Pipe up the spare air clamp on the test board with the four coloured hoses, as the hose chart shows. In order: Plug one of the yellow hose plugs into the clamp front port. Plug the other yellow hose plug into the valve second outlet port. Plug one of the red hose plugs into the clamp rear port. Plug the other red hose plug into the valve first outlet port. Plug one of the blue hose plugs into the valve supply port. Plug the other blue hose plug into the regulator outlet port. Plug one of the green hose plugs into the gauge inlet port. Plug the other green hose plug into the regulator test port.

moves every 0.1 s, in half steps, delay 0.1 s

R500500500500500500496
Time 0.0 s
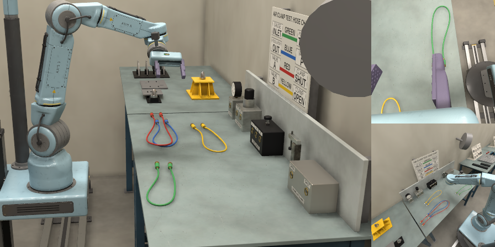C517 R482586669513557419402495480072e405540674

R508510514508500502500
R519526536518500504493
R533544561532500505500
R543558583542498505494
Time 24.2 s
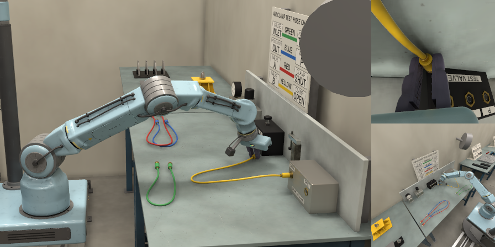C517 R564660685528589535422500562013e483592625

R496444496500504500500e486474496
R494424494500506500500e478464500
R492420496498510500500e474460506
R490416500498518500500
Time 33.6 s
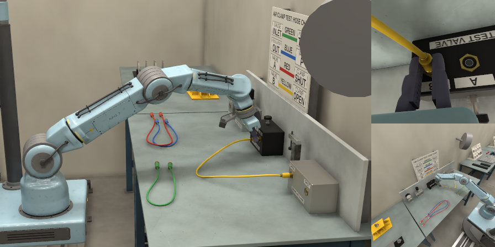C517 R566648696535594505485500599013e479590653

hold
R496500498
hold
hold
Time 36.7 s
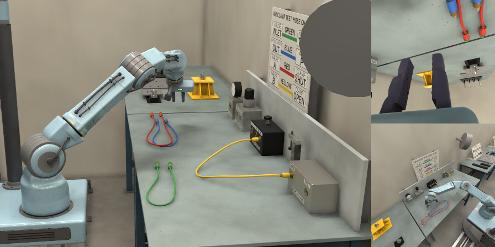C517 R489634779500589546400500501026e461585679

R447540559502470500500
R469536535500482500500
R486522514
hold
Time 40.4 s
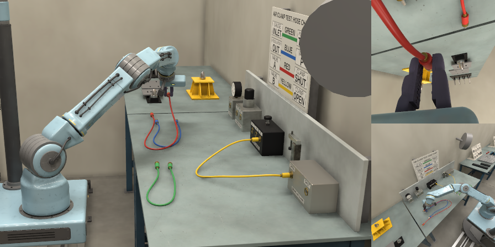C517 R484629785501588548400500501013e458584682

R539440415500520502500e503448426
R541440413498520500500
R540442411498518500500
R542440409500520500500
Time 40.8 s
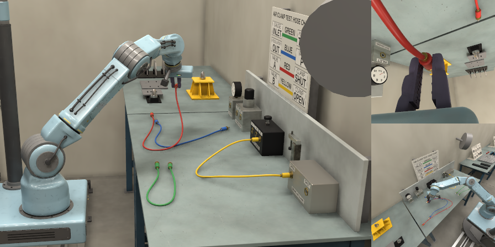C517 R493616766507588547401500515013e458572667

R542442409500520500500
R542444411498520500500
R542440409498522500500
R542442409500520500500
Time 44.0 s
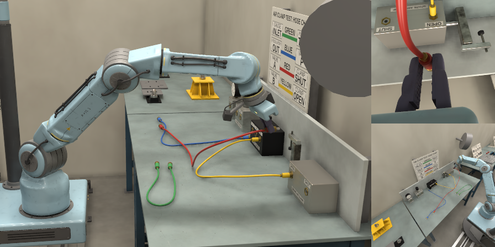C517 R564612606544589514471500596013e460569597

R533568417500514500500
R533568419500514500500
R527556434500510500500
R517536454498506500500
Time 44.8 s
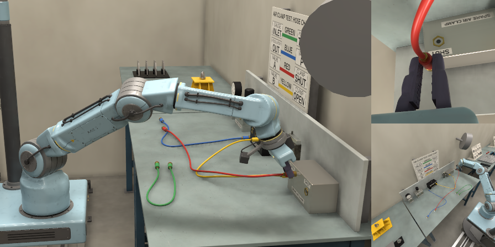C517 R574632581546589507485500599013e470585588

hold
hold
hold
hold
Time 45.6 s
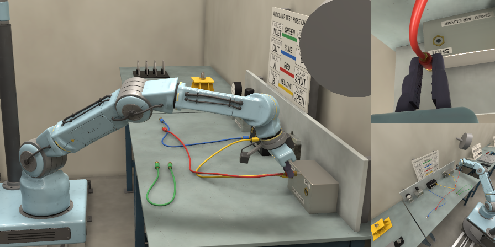C517 R574632581546589507484500599013e470585588

hold
hold
hold
hold
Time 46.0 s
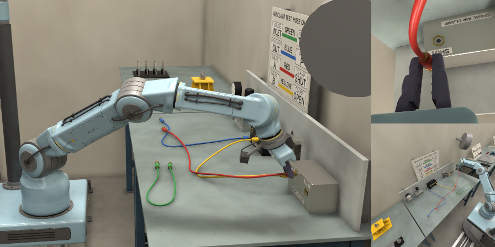C517 R574632581546589507484500599013e470585588

hold
hold
hold
hold
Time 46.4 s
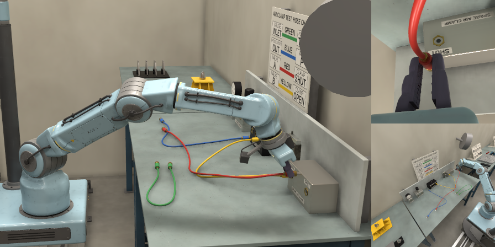C517 R574632581546589507484500599013e470585588

R502526506
R506554512
R510568514
R512562514
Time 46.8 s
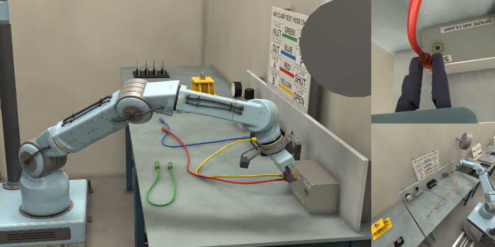C517 R575638582545589507484500599013e471587588

R520542512
R526518508
R524506504
R520502504
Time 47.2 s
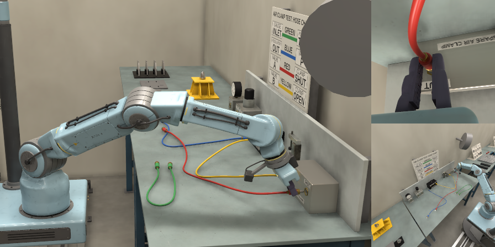C517 R580648585545589507484500599013e476594589

hold
R506500502
R504500500
hold
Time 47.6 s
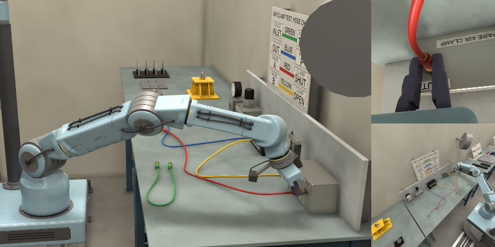C517 R581648585545589507485500599013e478596590

hold
hold
R508500502
R514500502
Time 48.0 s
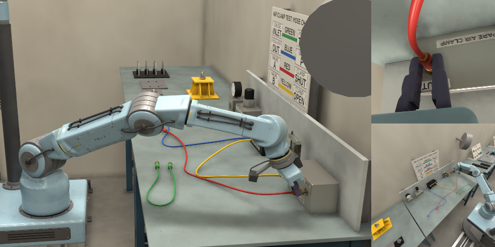C517 R582648585545589507485500599013e478596591

R516500502
R518500502
R522500504
R522500504
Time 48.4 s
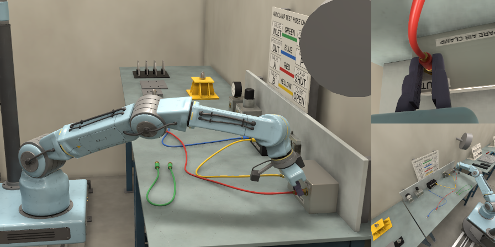C517 R583648585544589507485500599013e480599592

R518500502
hold
hold
hold
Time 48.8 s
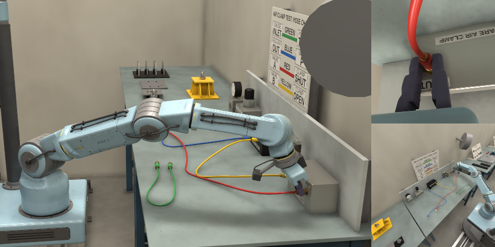C517 R584648585543590507485499599013e481601593

hold
R508500500
R498500500
R496500498
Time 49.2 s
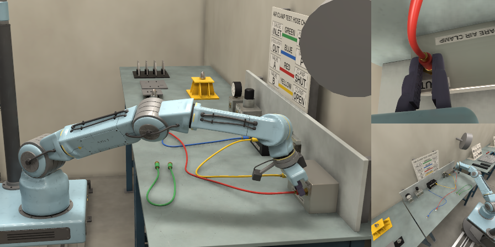C517 R584648585544590507485500599013e481600592

hold
hold
hold
R496500502500500502513
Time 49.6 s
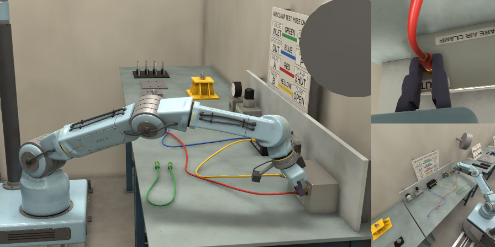C517 R584648585546589507485500599013e479598591

R498500504
hold
hold
hold
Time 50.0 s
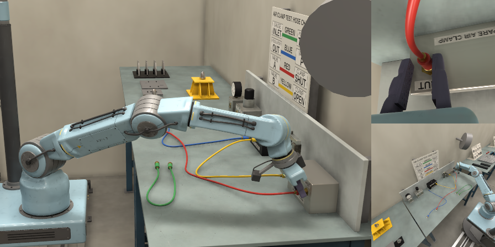C517 R584648585545589507485500599026e480598592

hold
hold
R490474498
R480446498500498500500
R468430505500492500500
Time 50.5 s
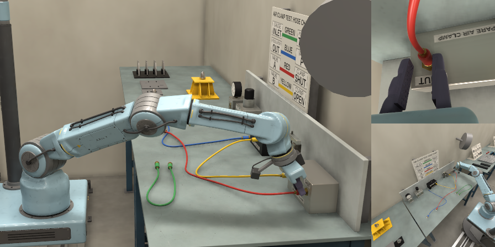C517 R582644585545589507484500599026e479597592

R462436513500484500500
R456450523500476500500e458452481
R453464531500470500500
R455480535502466500500
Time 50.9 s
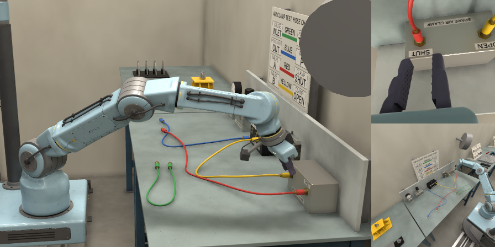C517 R573631589544589513470500596026e471585590

R457486535502466500500
R459490533500466502500
R457490535500466502500
R457490535500466500500
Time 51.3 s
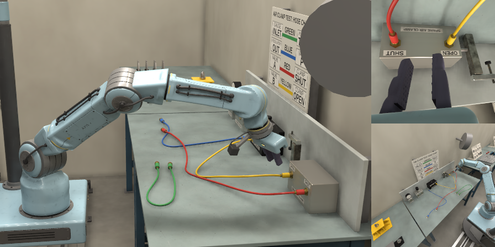C517 R564628597539589524447500585026e463578586

R457490533502466500500
R462490527502472500500
R474494518500480502500
R486496512500488502500
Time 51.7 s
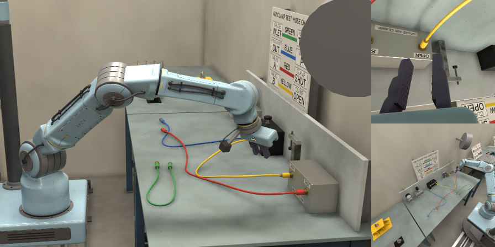C517 R554626603532589533428500569026e457574583

hold
hold
hold
hold
B500505500
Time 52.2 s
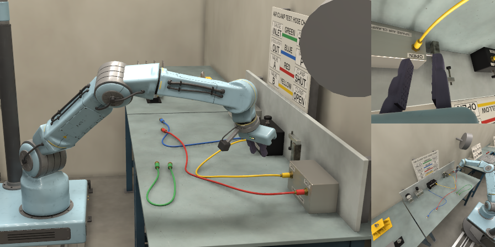C517 R554626604531589534427500568026e457574583

B500513500
B500523500
B500532500
B500540500
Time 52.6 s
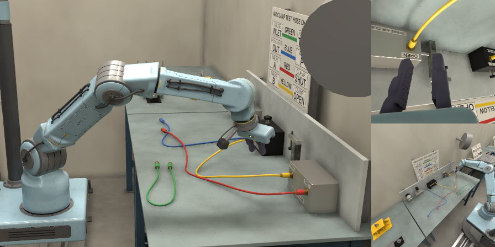C517 R553626611531589534427500568026e455574592

B501547500
B501553500
B500558500
B500561500
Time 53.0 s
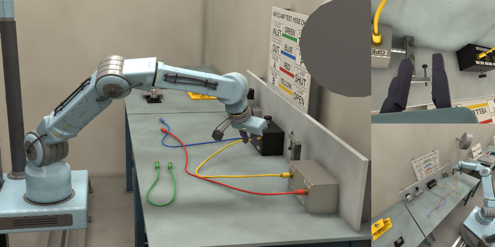C517 R550626629531589534427500568026e453574608

B500564500
B500566500
B500565500
B501563500
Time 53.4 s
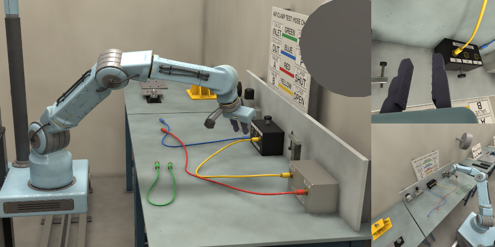C517 R546626657531589534427500568026e449574636

B501561500
B500558500
B500552500
B500545500
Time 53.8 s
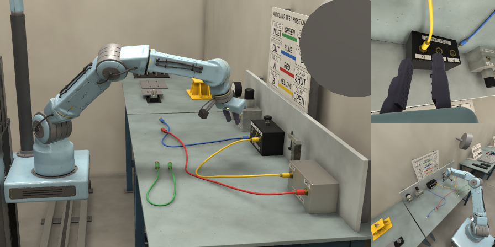C517 R542626684531589534427500568026e445574663

B500538499
B500529500
B500520500
B500511500
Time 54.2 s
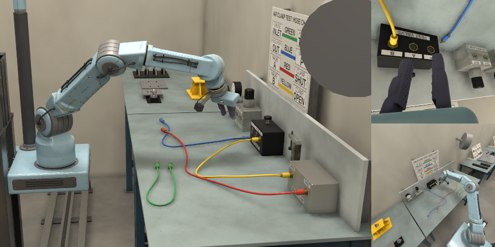C517 R539626701531589533427500568026e442574680

hold
hold
hold
hold
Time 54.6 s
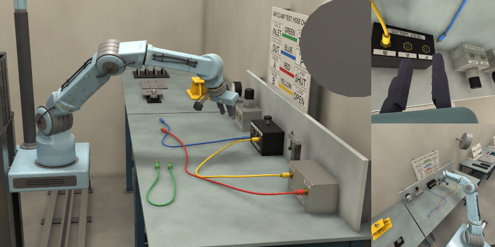C517 R539626703531589534427500568026e441574682

hold
R484504510500488500500
R466506525500474500500
R451508537500462500500
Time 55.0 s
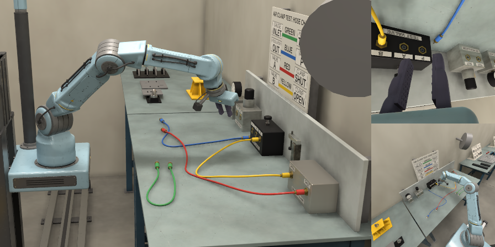C517 R536626705529589535423500564026e441574682

R441512545498454502500
R433514547498450502500
R433514549500448502500
R431512549500446502500
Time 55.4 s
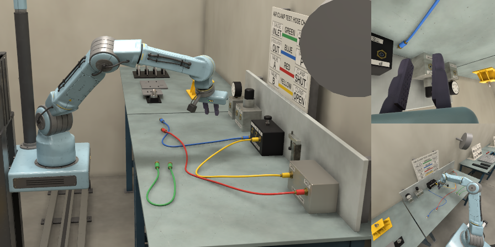C517 R523629714515590542406500533026e436571680

R431514547498446500500
R433512547498448500500
R431514547500448502500
R433514545500448502500e496500494
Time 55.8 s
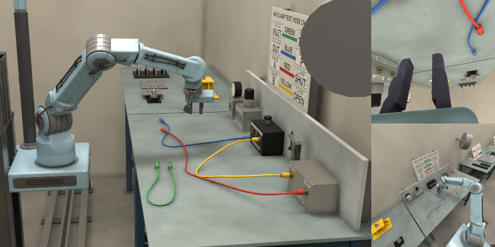C517 R508632725497590543400500493026e433569679

R431518545500448500500e498502496
R435530545498450500500e504504500
R439540543498456500500
R453542535500466500500
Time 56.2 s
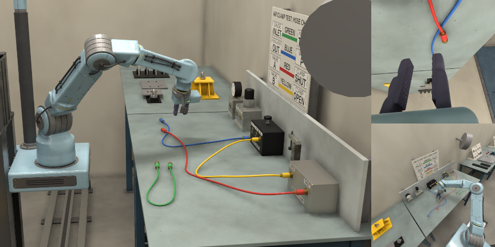C517 R493637735482591538410500456026e432569678

R468536521500480502500
R484520510500492502500
R496506502
hold
